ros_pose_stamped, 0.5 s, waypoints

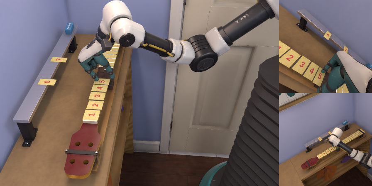R 571 -409 58, -11 7 -99, 82 -56 -13, 36, tips 9 -5 124, 18 46 124, 7 45 63, -10 43 56, -21 42 52. Base. Camera 800 279 617, -37 -65 -66, -87 50 0
pose: {position: {x: 0.5706, y: -0.4089, z: 0.0578}, orientation: {x: -0.883, y: -0.465, z: 0.031, w: 0.056}}
gripper: {position: 0.0356}
thumb: {thumb_x: 0.0089, thumb_y: -0.0051, thumb_z: 0.1238}
index: {index_x: 0.0182, index_y: 0.0461, index_z: 0.1239}
middle: {middle_x: 0.0065, middle_y: 0.0449, middle_z: 0.0632}
ring: {ring_x: -0.0097, ring_y: 0.0426, ring_z: 0.0564}
little: {little_x: -0.0210, little_y: 0.0417, little_z: 0.0516}
base: {forward: 0.0000, left: 0.0000, turn_left: 0.000}

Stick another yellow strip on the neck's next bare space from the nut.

pose: {position: {x: 0.5688, y: -0.4073, z: 0.0839}, orientation: {x: -0.883, y: -0.465, z: 0.031, w: 0.055}}
gripper: {position: 0.0360}
thumb: {thumb_x: 0.0087, thumb_y: -0.0052, thumb_z: 0.1237}
index: {index_x: 0.0178, index_y: 0.0506, index_z: 0.1252}
middle: {middle_x: 0.0065, middle_y: 0.0449, middle_z: 0.0631}
ring: {ring_x: -0.0098, ring_y: 0.0428, ring_z: 0.0561}
little: {little_x: -0.0213, little_y: 0.0414, little_z: 0.0525}
base: {forward: 0.0001, left: -0.0001, turn_left: 0.000}
